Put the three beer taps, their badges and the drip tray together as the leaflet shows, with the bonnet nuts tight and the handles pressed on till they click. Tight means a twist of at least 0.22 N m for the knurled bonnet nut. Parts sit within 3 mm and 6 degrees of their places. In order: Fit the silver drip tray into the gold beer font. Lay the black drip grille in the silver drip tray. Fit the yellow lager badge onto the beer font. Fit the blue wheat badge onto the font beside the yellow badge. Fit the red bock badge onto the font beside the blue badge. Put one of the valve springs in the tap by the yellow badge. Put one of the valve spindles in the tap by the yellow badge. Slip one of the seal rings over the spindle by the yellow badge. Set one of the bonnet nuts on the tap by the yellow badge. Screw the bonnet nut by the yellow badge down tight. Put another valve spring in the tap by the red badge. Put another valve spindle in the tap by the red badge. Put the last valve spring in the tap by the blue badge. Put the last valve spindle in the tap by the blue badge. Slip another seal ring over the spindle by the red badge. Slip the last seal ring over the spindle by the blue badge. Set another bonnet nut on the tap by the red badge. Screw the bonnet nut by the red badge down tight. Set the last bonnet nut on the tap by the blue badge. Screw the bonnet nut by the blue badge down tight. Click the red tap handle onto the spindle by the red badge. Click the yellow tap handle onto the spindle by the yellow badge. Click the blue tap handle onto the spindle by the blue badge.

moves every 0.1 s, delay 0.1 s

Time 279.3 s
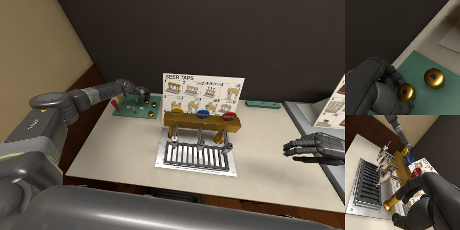C553 R605602281468592522417461540026t515526624i524567626m507568626r490540566l479539560e630560191 L457650398506599491451495413018t515477625i515431626m506457571r490459563l479461557e407572311 E507552

Lm500500497r500500497l500500498
hold
Lt501490498m500500497r500499497l500499498
hold
Lm500500497r500499498l500499498
hold
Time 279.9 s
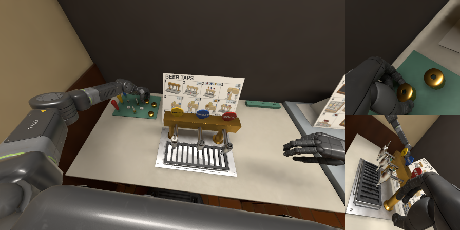C553 R605602281468592522417461540026t515526624i524567626m507568626r490540566l479539560e630560191 L457650398506599491451495413018t515477625i515431626m507456566r490459558l479460553e407572311 E507552

hold
L500498500m500499498r499499499l500499499
L499497500
L499494500
L499491500
L500490500
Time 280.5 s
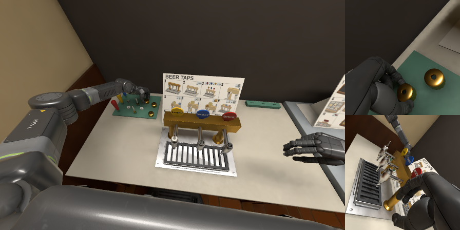C553 R605602281468592522417461540026t515526624i524567626m507568626r490540566l479539560e630560191 L457650398506599491452495413019t515477625i515431626m507455563r490458556l478458551e407572311 E507552

L499490500
L499490500
L499490500
L500491500
L499493500
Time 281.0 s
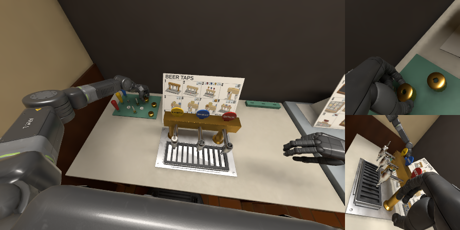C553 R605602281468592522417461540026t515526624i524567626m507568626r490540566l479539560e630560191 L457645398506599491451495413019t515477625i515431626m507455562r490458556l478458551e405569311 E507552

L499494500
L499496500
hold
hold
L500492498
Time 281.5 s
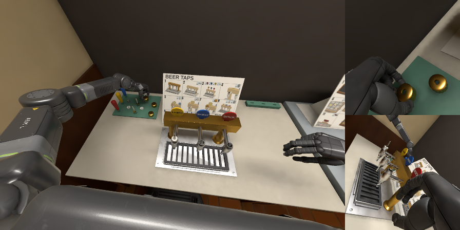C553 R605602281468592522417461540026t515526624i524567626m507568626r490540566l479539560e630560191 L457643399506599491452495413019t515477625i515431626m507455562r490458556l478458551e405568311 E507552

L501484497
L502475495
L503470493
L504467489500502499500e488481495
L506467486500505499500
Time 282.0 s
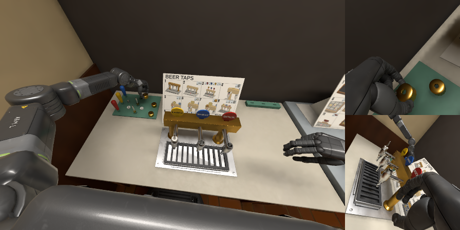C553 R605602281468592522417461540026t515526624i524567626m507568626r490540566l479539560e630560191 L458633396506599491451495413019t515477625i515431626m507455562r490458556l478458551e402564310 E507552

L507468482500508500500
L509470478499509500500
L511470474499510500500
L512471471500510500500
L513473469500510500500
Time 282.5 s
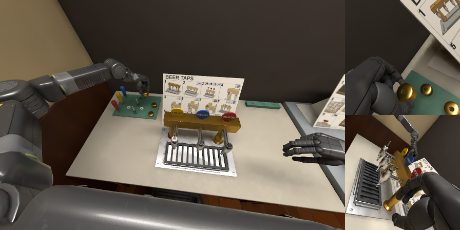C553 R605603281468592522417461540026t515526624i524567626m507568626r490540566l479539560e630560191 L463618386505599491440495420019t515477625i515431626m507455562r490458556l478458551e395557306 E507552

L513474468499509500500
L513474469499509500500e491489492
L513474471499510499500
L513475472500510499500
L514476470499510500500
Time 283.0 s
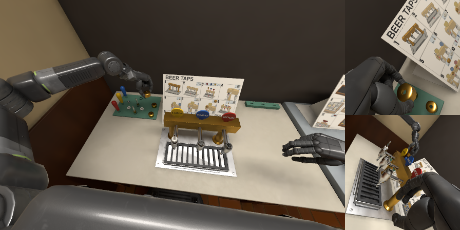C553 R605603281468592522417461540026t515526624i524567626m507568626r490540566l479539560e630560192 L470606371503599490428495431019t515477625i515431626m507455562r490458556l478458551e390553302 E507552

L515476469500509500500
L515477468499509500500e496489496
L515479468499509500500
L515480468499510500500
L515483467500510500500
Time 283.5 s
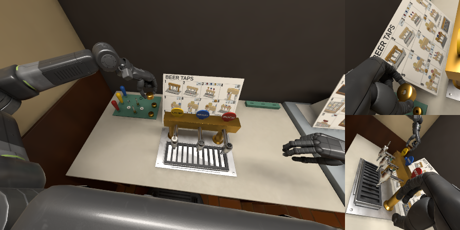C553 R605603281468592522417461540026t515526624i524567626m507568626r490540566l479539560e630560192 L478595354501599489418495443019t515477625i515431626m507455562r490458556l478458551e388548300 E507552

L515485466500510500500
L516489467499509500500
L518492467499508500500e503493503
L520493467499508499500t502491498r500499499
L521493466500508499500
